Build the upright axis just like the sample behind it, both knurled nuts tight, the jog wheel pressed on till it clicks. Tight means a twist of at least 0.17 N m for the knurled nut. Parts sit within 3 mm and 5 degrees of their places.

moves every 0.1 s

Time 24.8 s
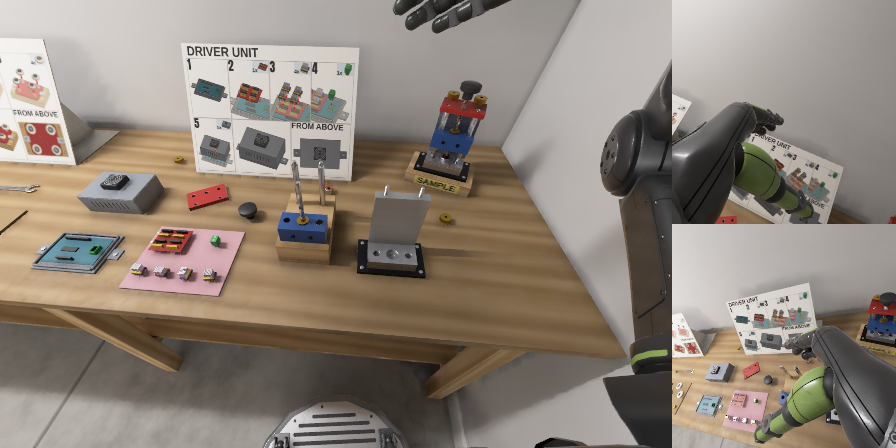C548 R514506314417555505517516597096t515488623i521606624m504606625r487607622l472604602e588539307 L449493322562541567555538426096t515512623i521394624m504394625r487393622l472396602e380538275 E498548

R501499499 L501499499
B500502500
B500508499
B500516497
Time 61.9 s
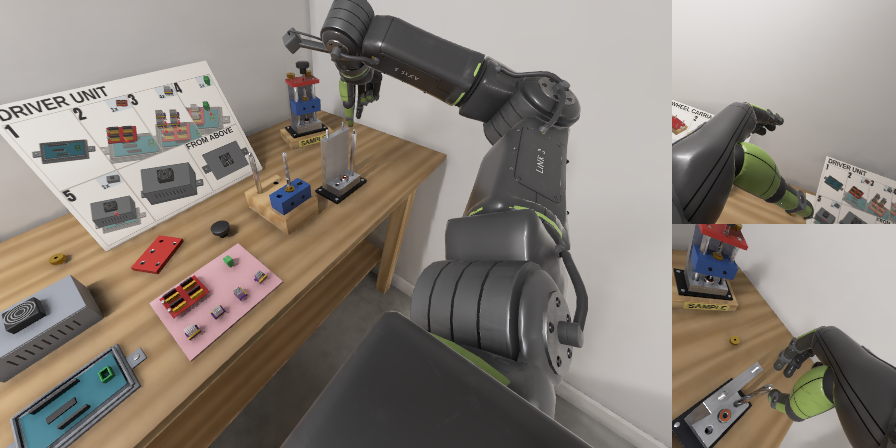C545 R512563399503599511529489595023t515528624i524566626m506565625r490540565l479539559e571540342 L397494254492541591592538491096t515512623i521394624m504394625r487393622l472396602e385539171 E450545

Ri500499500
Rl500500501
hold
hold
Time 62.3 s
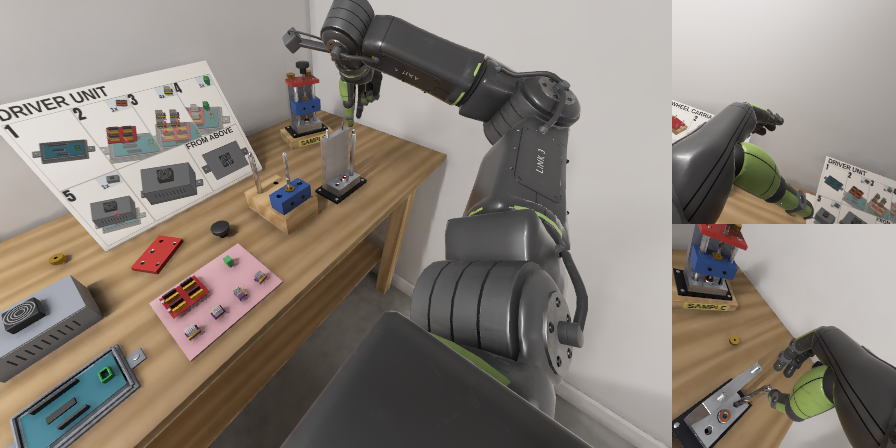C545 R512563399503599511529489595022t515528624i524565625m506565625r490541566l479539560e571540341 L397494254492541591592538491096t515512623i521394624m504394625r487393622l472396602e385539170 E450545

R482493490t500498500i500503500m501502500
R464488482e477474505
R455486478500501500500
R455486478m500501500
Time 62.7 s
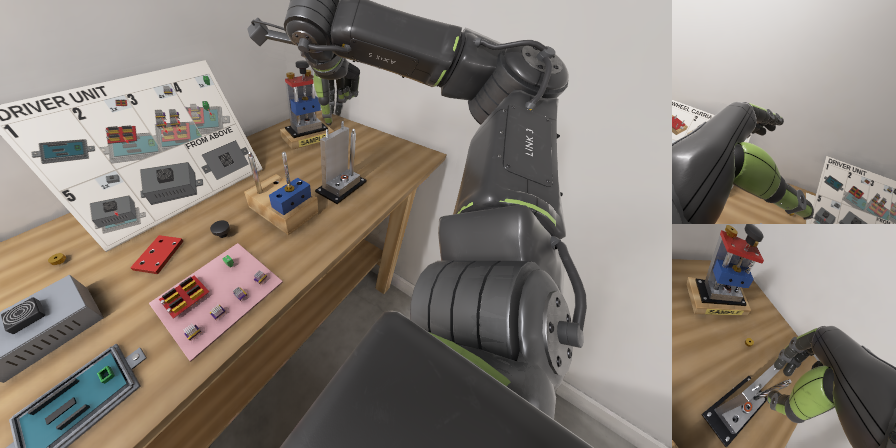C545 R497559392503599511530489595027t515526624i524568625m507567626r490541566l479539560e562531343 L397494254492541591592538491096t515512623i521394624m504394625r487393622l472396602e385539171 E450545

R456490479
R457493479500501500500
R457497478
R456501478
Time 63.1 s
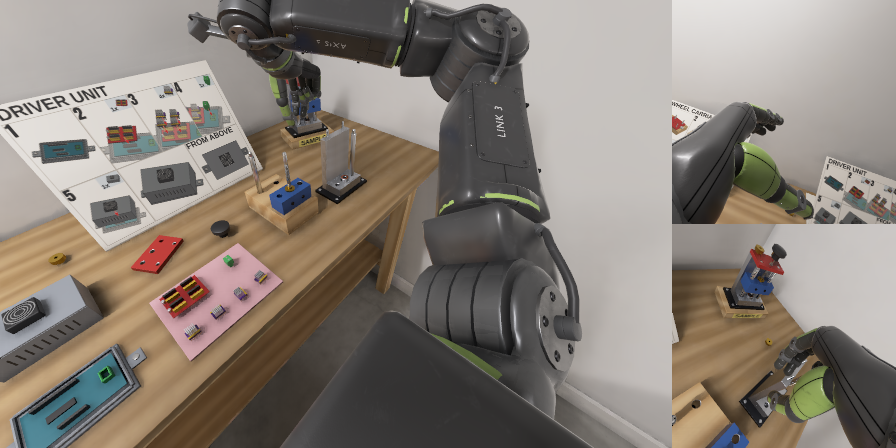C545 R479557383504599511531489594027t515526624i524568625m507568626r490541566l479539560e546522345 L397494254492541591592538491096t515512623i521394624m504394625r487393622l472396602e385539171 E450545

R456505478500501500500e459486498
R457508478e458489497
R457510479e458493496
R461509481500501501500
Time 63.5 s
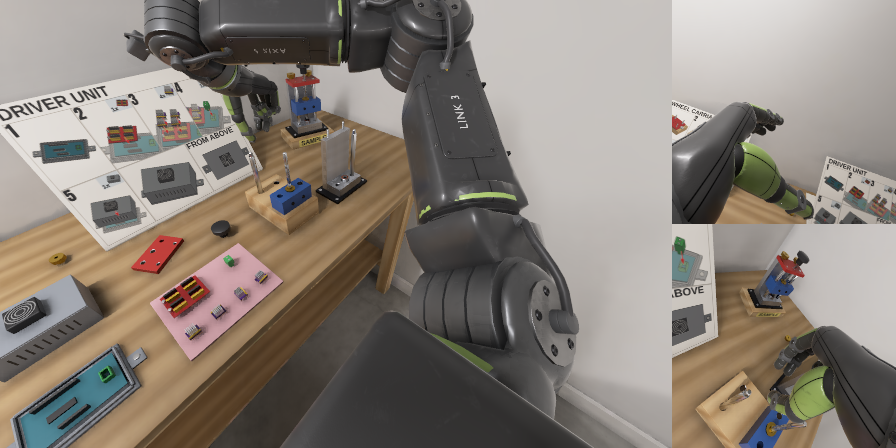C545 R460561375504599511532488594027t515526624i524568625m507568626r490541566l479539560e528518344 L397494254492541591592538491096t515512623i521394624m504394625r487393622l472396602e386539171 E450545

R476505487
hold
hold
hold
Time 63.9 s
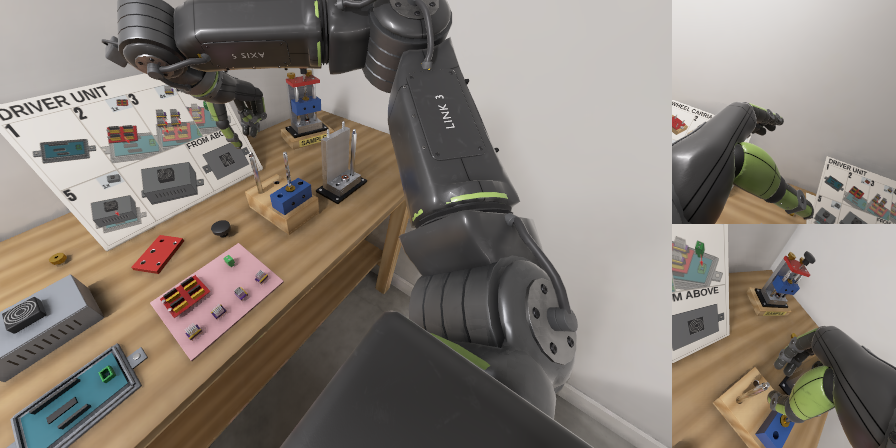C545 R456562373504599511533489594027t515526624i524568625m507568626r490541566l479539560e522517343 L398494254492541591592538491096t515512623i521394624m504394625r487393622l472396602e386539171 E450545

hold
hold
R501500500
R502500501
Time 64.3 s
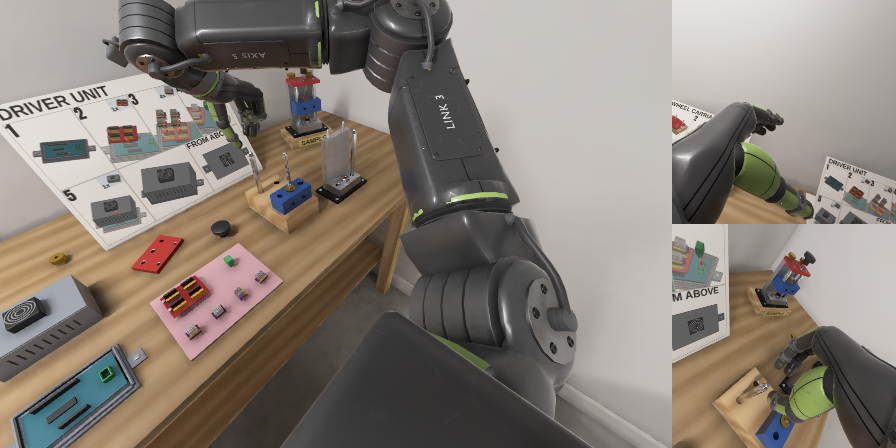C545 R456562373504599511533489594027t515526624i524568625m507568626r490541566l479539560e522518343 L398494254492541591592538491096t515512623i521394624m504394625r487393622l472396602e386539171 E450545

hold
hold
hold
R501511500
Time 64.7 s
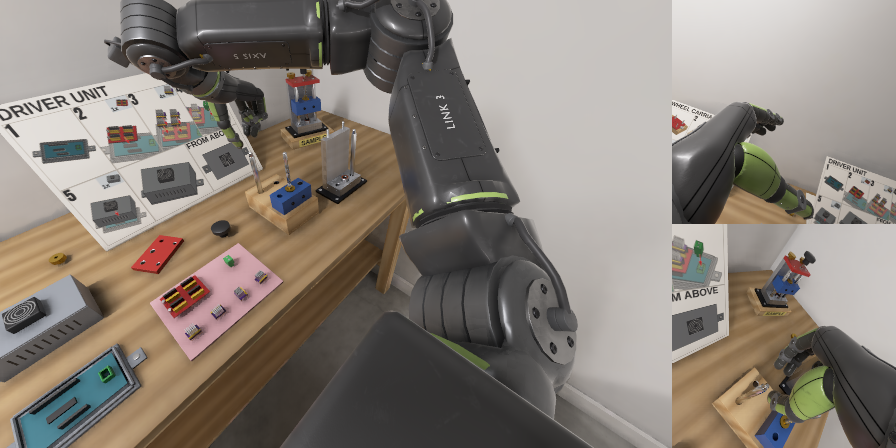C545 R456562373503599511533489594027t515526624i524568625m507568626r490541566l479539560e522518343 L398494254492541591592538491096t515512623i521394624m504394625r487393622l472396602e386539171 E450545

R502522502m500499500
R502523502t500504499i499498499m500497499r500500499l500501499
R501517500t500502500i500497500m500498500r500499500l500501500
R501514499t500505499i500498500m500497499r500500499l500500499
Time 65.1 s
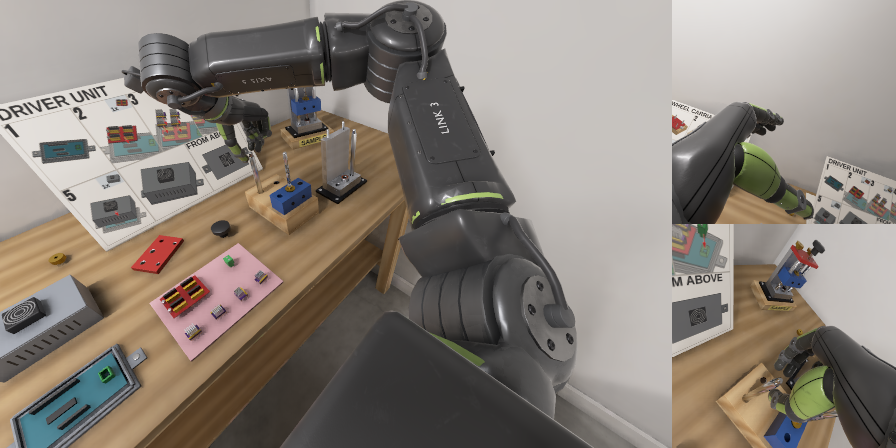C545 R456572374504599511533489594022t515528624i524566625m506566625r490540566l478539559e522521345 L398494254492541591592538491096t515512623i521394624m504394625r487393622l472396602e386539170 E450545

R501513499t501510498i500496499m500495498r500500497l501500498
R501509500t500499501i500499500m500500501r500500501l501500500
R501504500t500501500i500498500m500499500r500500501
R501501500t499495502i500502501m500503501r500500502l500500502
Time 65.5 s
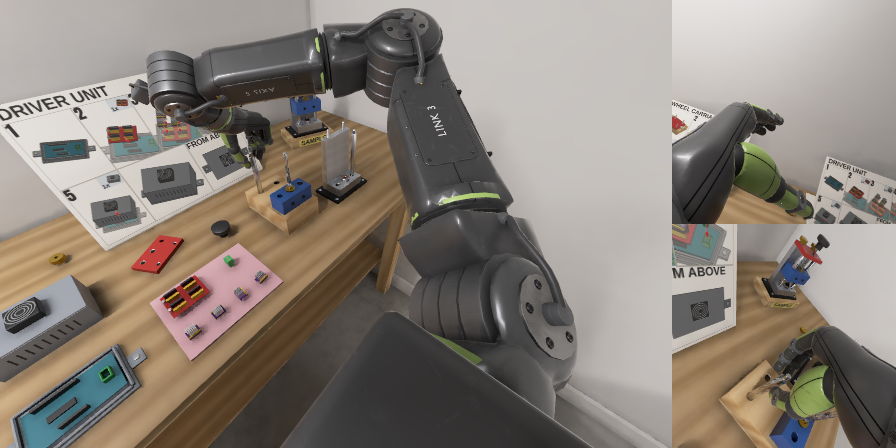C545 R456576374504599511533489594017t516532624i524564625m507563625r490540566l479539559e522523346 L398494254492541591592538491096t515512623i521394624m504394625r487393622l472396602e386539171 E450545

hold
Rt500503501i500496501m500496501
Rt500506500i500496500m500495500
Rt500507500i500494500m500495500
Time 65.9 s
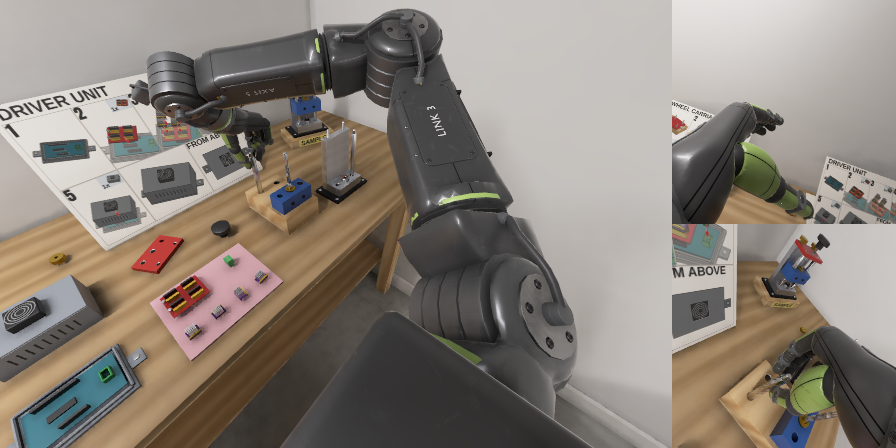C545 R456576374504599511533489594012t515534625i524561626m507561625r490540566l479539560e522523346 L398494254492541591592538491096t515512623i521394624m504394625r487393622l472396602e386539171 E450545

Rt500506500i500494500m500494500
Rt500505500i500494500
Rt500502500i500494500m500499500
Rt500503499i500498499m500498499
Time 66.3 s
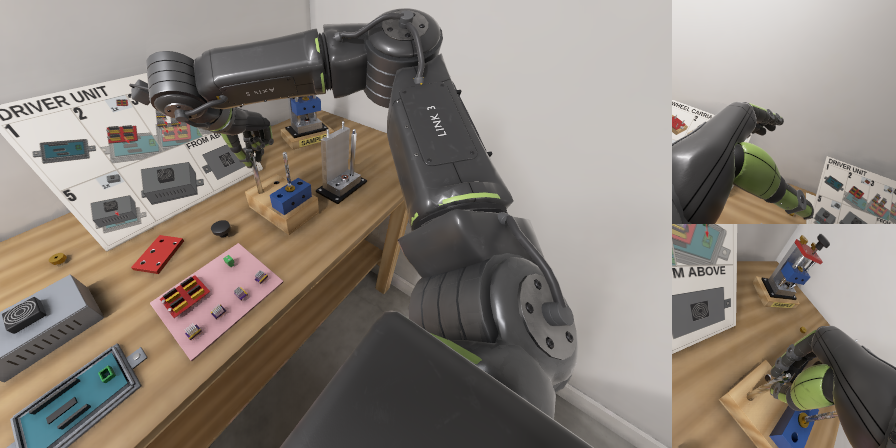C545 R456576374504599511533489594006t515536625i524556626m507558626r490540566l479539560e522523346 L398494254492541591592538491096t515512623i521394624m504394625r487393622l472396602e386539171 E450545

Rt500510496i499496498m499495497r500500499l500500499
R501499499t501516494i498494497m499491496r500500497l500500497
R501495499t501516494i498493497l501500497
R501490499m500491496r500500497
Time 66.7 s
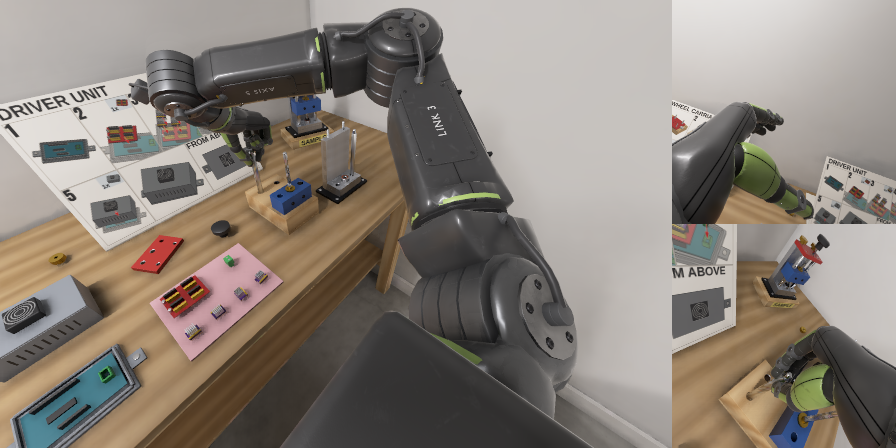C545 R456575374504599510533489594002t515539624i524555625m506557625r490540564l479539557e522523346 L398494254492541591592538491096t515512623i521394624m504394625r487393622l472396602e386539170 E450545

R501487499r500500497l501501498
R501486499t502516494l501500498
R501481499t502517494i499493497r500500497l500500498
R501475499m499491496l500500498
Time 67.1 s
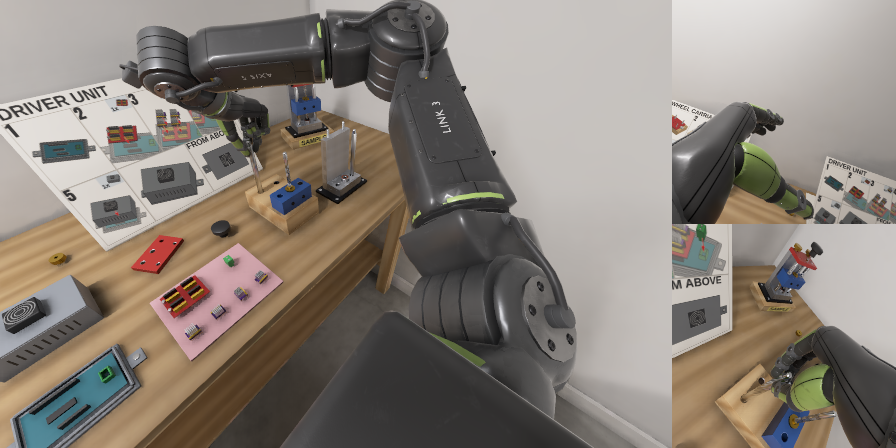C545 R456568374504599510533489594002t515539624i524555625m507557625r490540560l479540555e523521345 L398494254492541591592538491096t515512623i521394624m504394625r487393622l472396602e386539170 E450545

R501472500r500501497l500500498
R501473499l500501498
R500483499
R500493499i497492498r500501498l500501498
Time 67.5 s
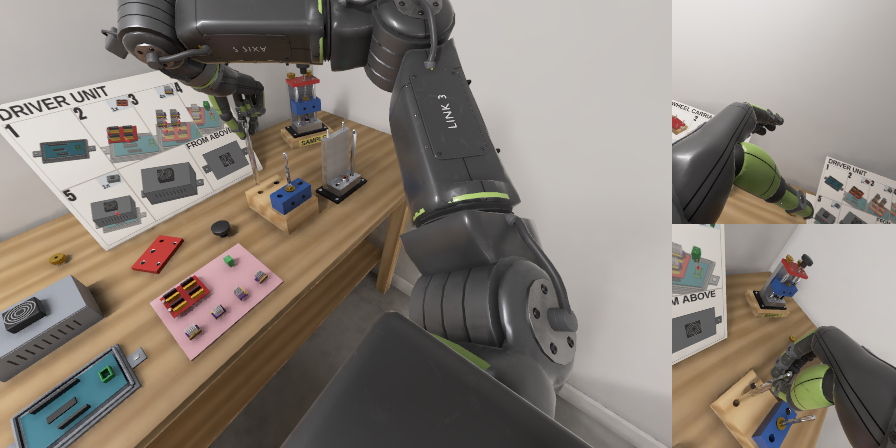C545 R456560374504599511533489594001t516540624i525555625m506557625r490541558l479541552e523517343 L398494254492541591592538491096t515512623i521394624m504394625r487393622l472396602e386539171 E450545

hold
hold
R518488503500501500500t501516494r500501499l500501499e516491497
R536478507500502500500e531485495
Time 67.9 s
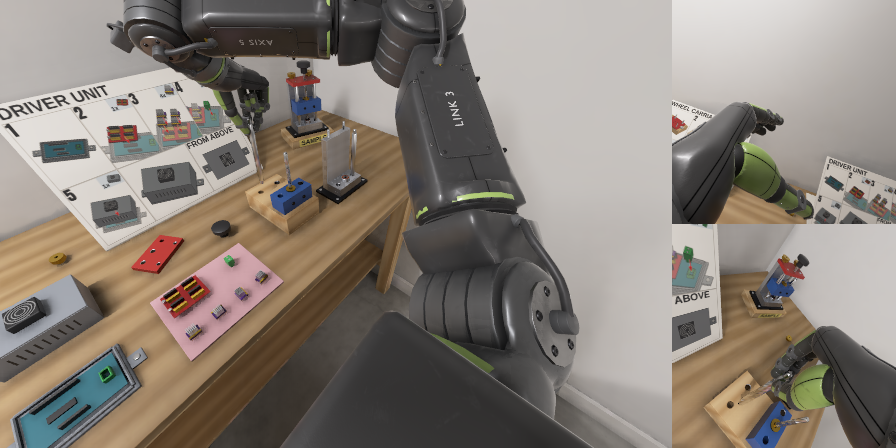C545 R461557375504599511534489593001t515540624i524555626m506557626r490542556l478542551e525516343 L398494254492541591592538491096t515512623i521394624m504394625r487393622l472396602e386539170 E450545

R544474508500503500500e537490496
R545478508500503500500e536498498
R545485509500504500500
R546493510500504499500
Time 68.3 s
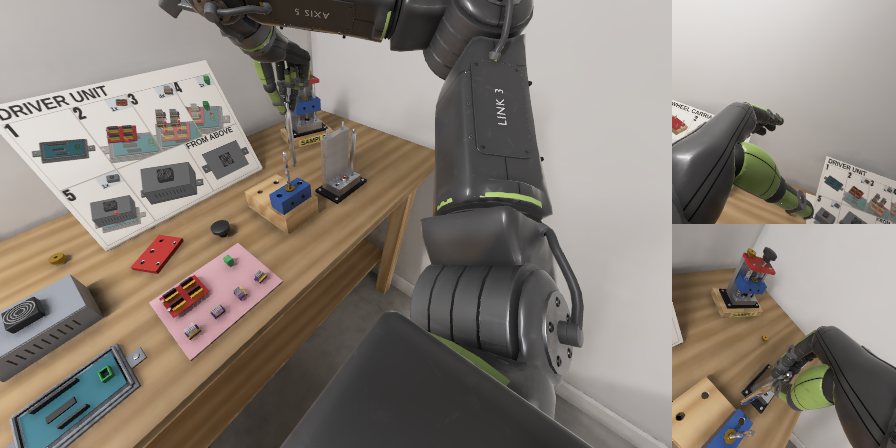C545 R480549378504599510538489592001t515540624i524555626m506557626r490542556l478542550e541514342 L397494254492541591592538491096t515512623i521394624m504394625r487393622l472396602e385539171 E450545

R546504510500504499500
R545513509500503500500
R542520508500503500500
R539524507500503499500
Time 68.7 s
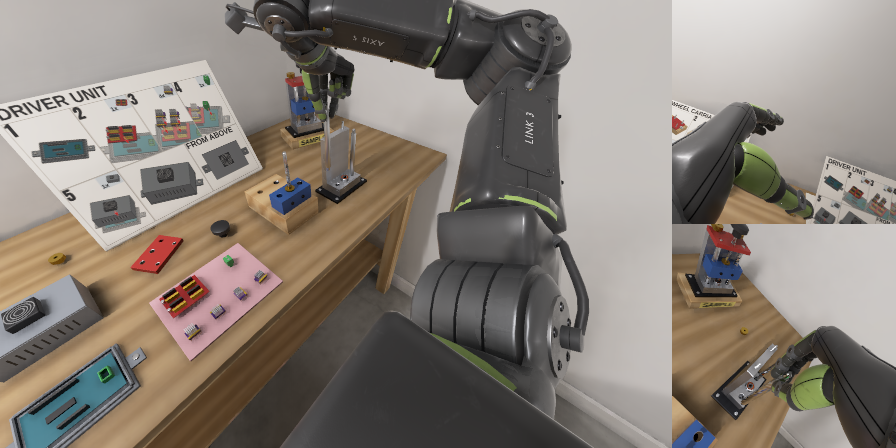C545 R498556382505599510543489590001t515540624i524555626m506557626r490542556l478542550e557523342 L397494254492541591592538491096t515512623i521394624m504394625r487393622l472396602e385539171 E450545

R528523509500503499500
R517522510
R503517509500501500500
R495511507
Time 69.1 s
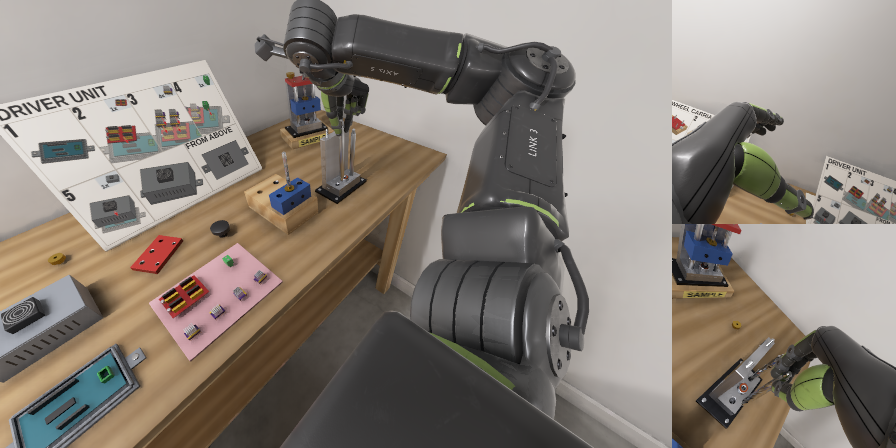C545 R504565386505599510545489589001t515540624i524555626m506557626r490542556l478542550e564531343 L397494254492541591592538491096t515512623i521394624m504394625r487393622l472396602e385539171 E450545

R494506504
R497503501
R499501500501500500500
R500499499
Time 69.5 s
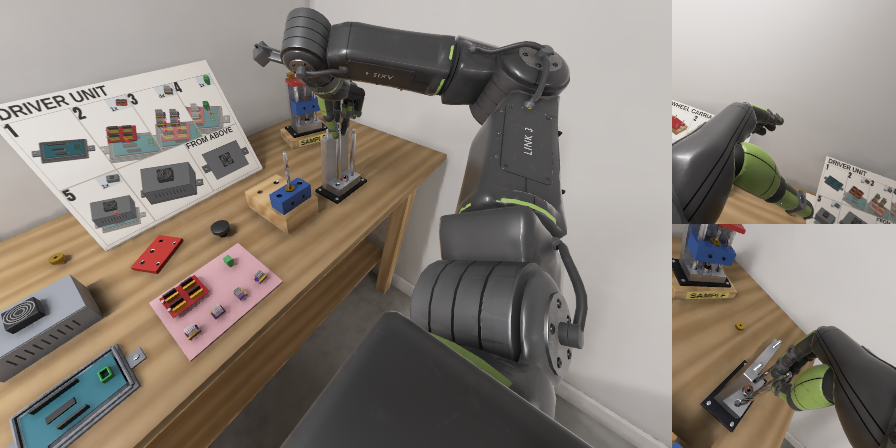C545 R502567388505599510545488589001t515540624i524555626m506557626r490542556l478542550e563531343 L397494254492541591592538491096t515512623i521394624m504394625r487393622l472396602e385539171 E450545

hold
hold
Rt500515494i498491496m500490495r499501500
hold
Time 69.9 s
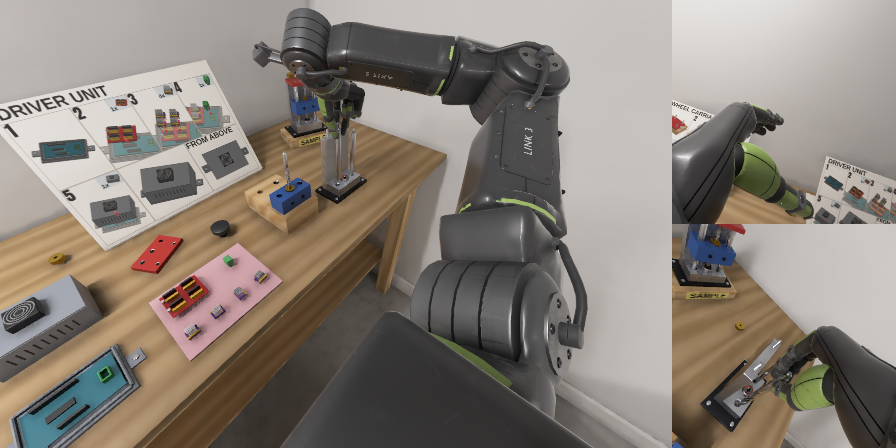C545 R502567387505599510545488589001t515539624i524554625m506557625r490543556l478542550e563531343 L397494254492541591592538491096t515512623i521394624m504394625r487393622l472396602e385539171 E450545

R500498498
hold
hold
hold
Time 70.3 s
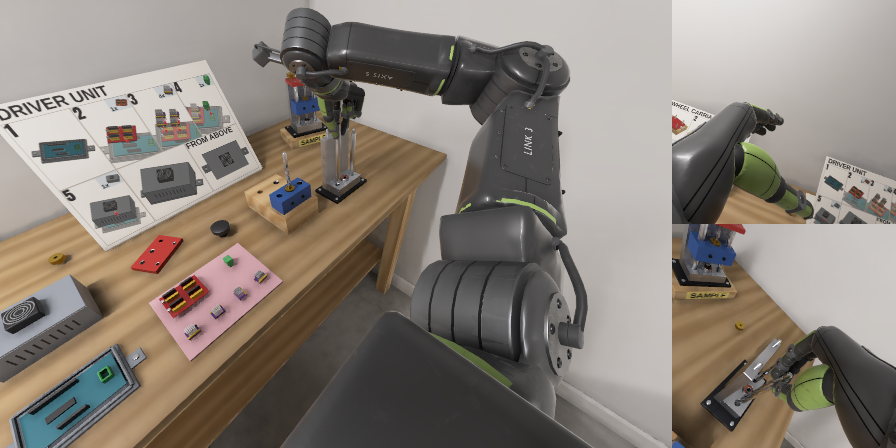C545 R502567387505599510545488589001t514539624i524554625m506557625r490543556l478542550e563531343 L397494254492541591592538491096t515512623i521394624m504394625r487393622l472396602e385539171 E450545

R500500499
R500501499
R500502499
R501502499
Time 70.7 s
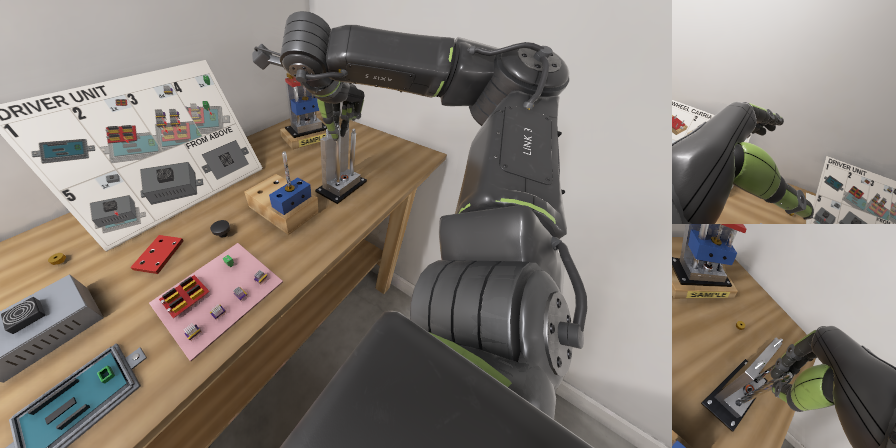C545 R502568387505599510545488589001t514539624i524554625m506557625r490543556l478542550e563531343 L397494254492541591592538491096t515512623i521394624m504394625r487393622l472396602e385539171 E450545

R501502499
R500502499
R500503498
R500504498
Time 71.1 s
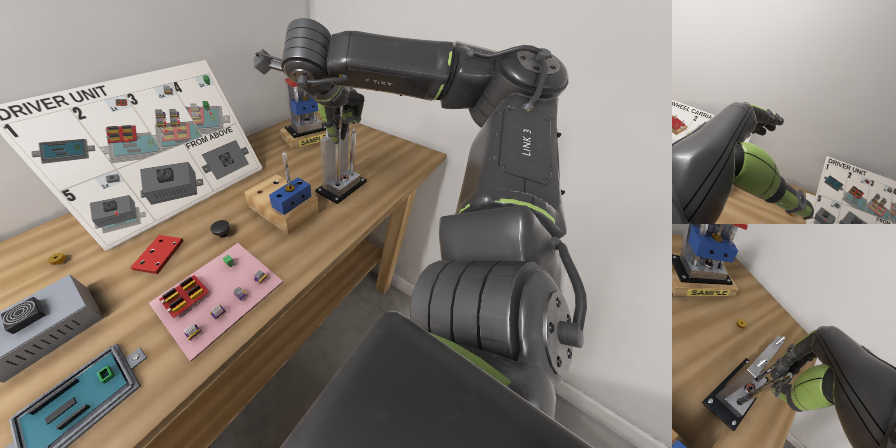C545 R502570387505599510545488589001t514539624i524554625m506557625r490543556l478542550e563532343 L397494254492541591592538491096t515512623i521394624m504394625r487393622l472396602e385539171 E450545

R500504499
R500504499
R501504499t502516494i498493497
R501503499
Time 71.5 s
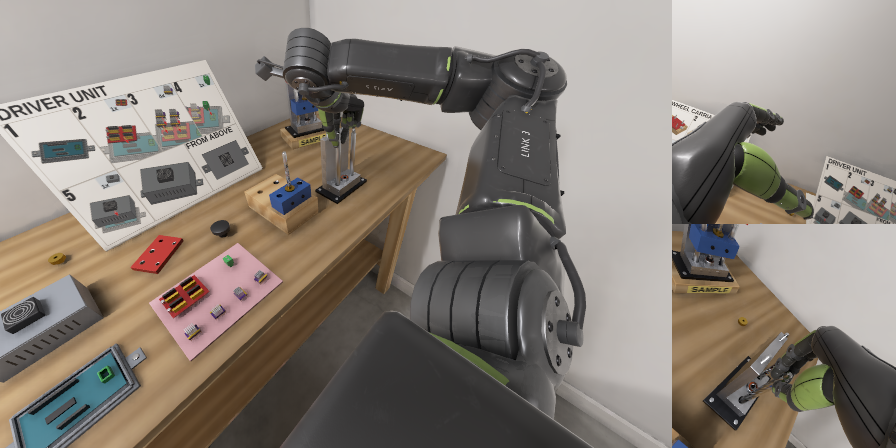C545 R503572387505599510545488589001t514539624i523554625m506557625r490543556l478542550e563533344 L397494254492541591592538491096t515512623i521394624m504394625r487393622l472396602e385539171 E450545

R500503499
R500503499
R500503499
hold
hold
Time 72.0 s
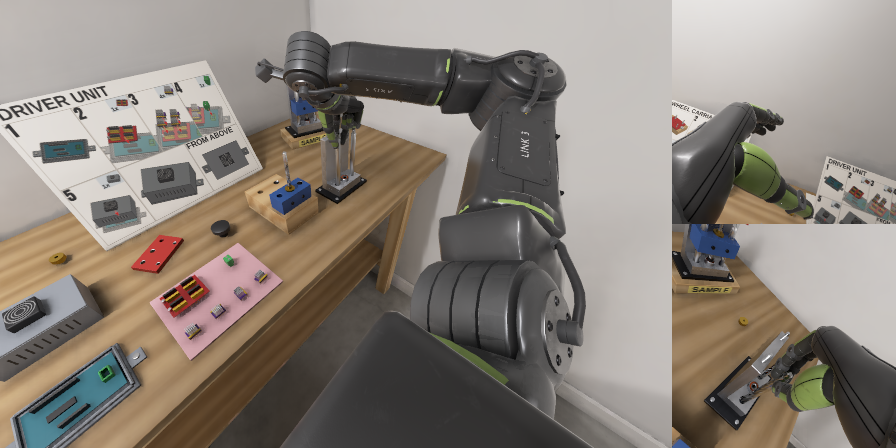C545 R502572387505599511545488589001t514539624i523554625m506557625r490543556l478542550e563534344 L397494254492541591592538491096t515512623i521394624m504394625r487393622l472396602e385539171 E450545

R501498500
R501493500
R500489500
R500486499
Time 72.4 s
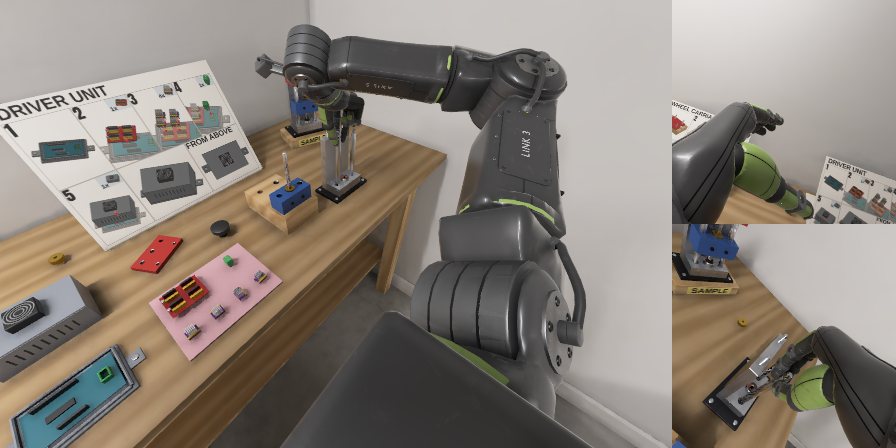C545 R502570387505599510545488589001t514539624i523554625m506557625r490543556l478542550e563533343 L397494254492541591592538491096t515512623i521394624m504394625r487393622l472396602e385539170 E450545

R500486498
R500487498
R500491499
hold
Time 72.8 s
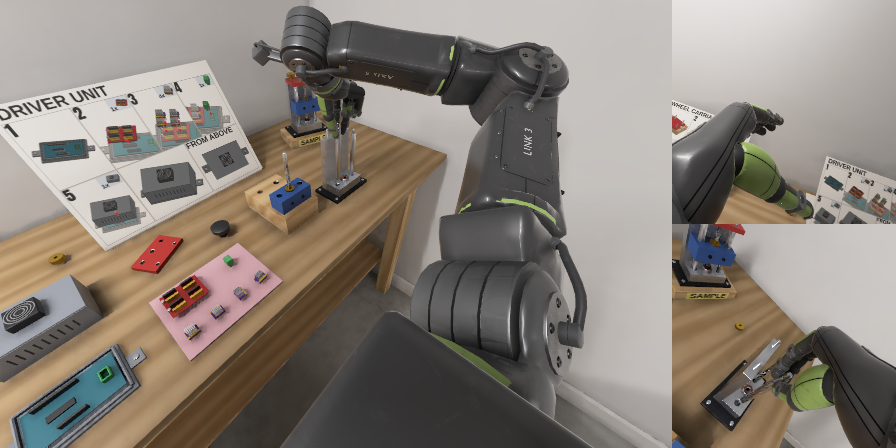C545 R502566387505599510545488589001t514539624i523554625m506557625r490543556l478542550e563531343 L397494254492541591592538491096t515512623i521394624m504394625r487393622l472396602e385539171 E450545

R500500499
R500502499
R501503499
R501502499
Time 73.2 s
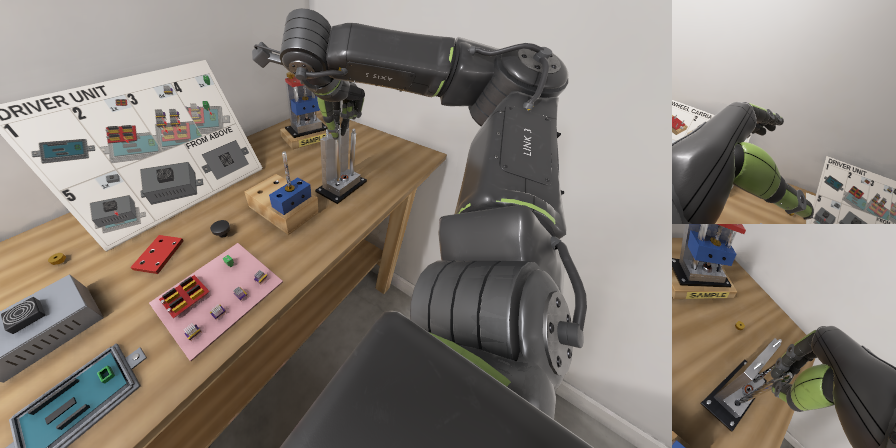C545 R503567387505599510545488589001t514539624i523554625m506557625r490543556l478542550e563532343 L397494254492541591592538491096t515512623i521394624m504394625r487393622l472396602e385539171 E450545

R500501499
hold
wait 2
R500499499
R500500499
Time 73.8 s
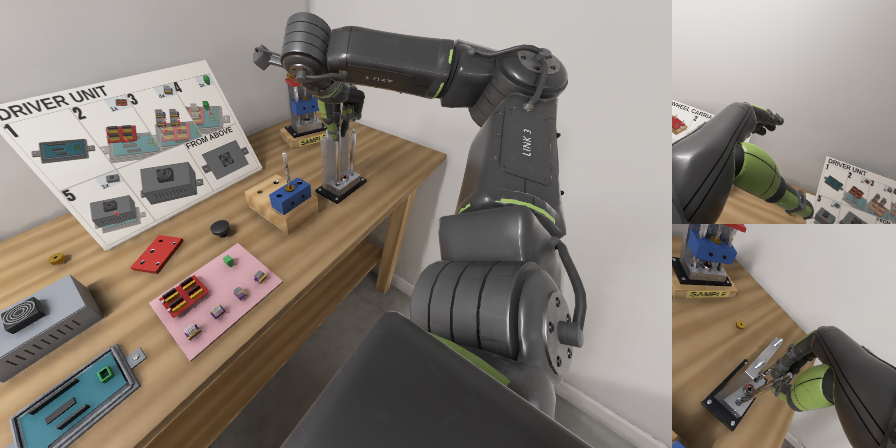C545 R502568387505599510545488589001t514539624i523554625m506557625r490543556l478542550e563532343 L397494254492541591592538491096t515512623i521394624m504394625r487393622l472396602e385539171 E450545

R500501499
R501502499
R501503499
R500504499
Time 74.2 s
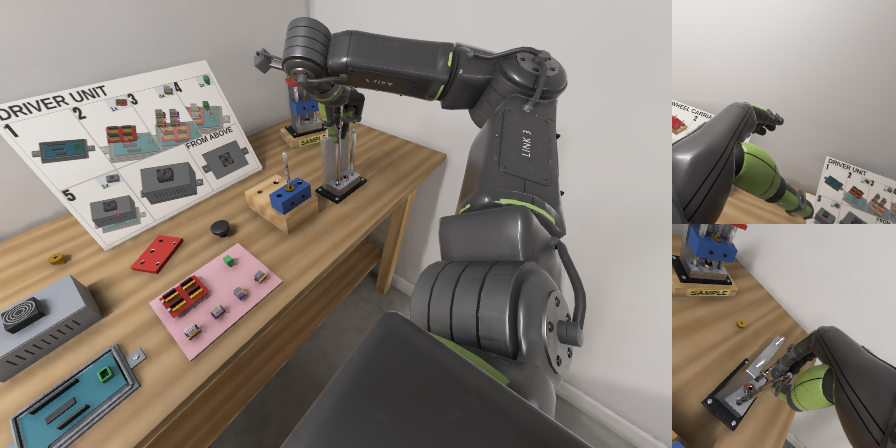C545 R503569387505599510545488589001t514539624i523554625m506557625r490543556l478542550e563533344 L397494254492541591592538491096t515512623i521394624m504394625r487393622l472396602e385539171 E450545

R500504499
R500504499
R500504499
R500503499
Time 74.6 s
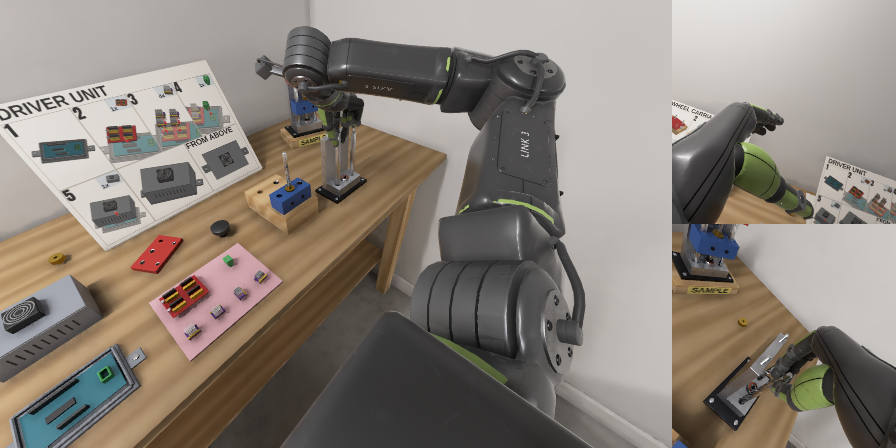C545 R502572387505599510545488589001t514539624i523554625m506557625r490543556l478542550e563534344 L397494254492541591592538491096t515512623i521394624m504394625r487393622l472396602e385539171 E450545

R501503498
R501503498
R500501499
hold
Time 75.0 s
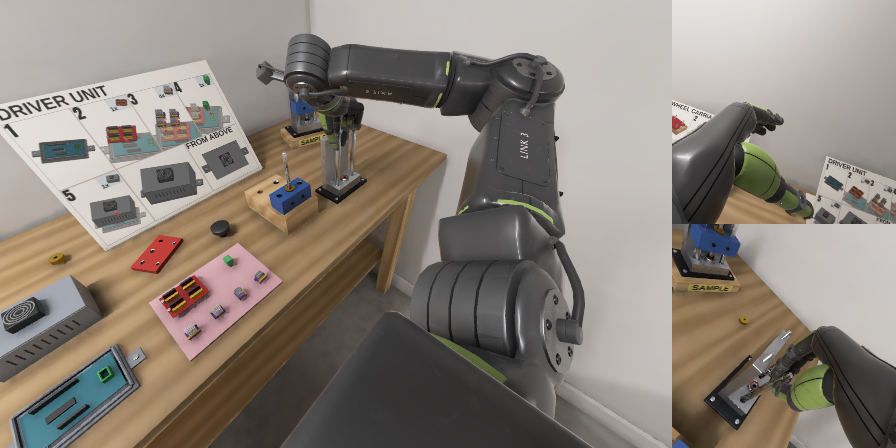C545 R502573387505599510545488589001t514539624i523554625m506557625r490543556l478542550e563534344 L397494254492541591592538491096t515512623i521394624m504394625r487393622l472396602e385539171 E450545

hold
hold
R500501499
R500503499t503516494
R501503499
